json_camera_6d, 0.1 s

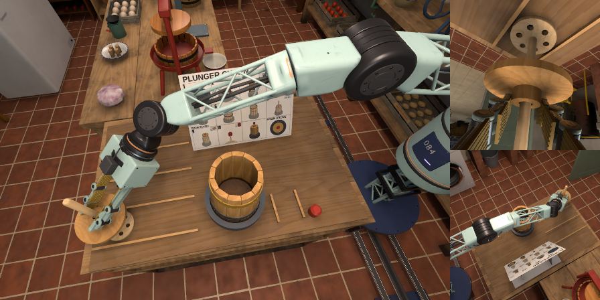R -367 182 594, -61 76 23, 66 65 -39, 46. Camera 1593, -2 -51 -86
{"arm": {"position": [-0.367, 0.182, 0.594], "rotation": [0.449, 0.084, 0.890, 0.656, 0.646, -0.391], "gripper": 0.046}}

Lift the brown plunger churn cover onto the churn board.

{"arm": {"position": [-0.368, 0.182, 0.594], "rotation": [0.448, 0.086, 0.890, 0.656, 0.645, -0.393], "gripper": 0.036}}
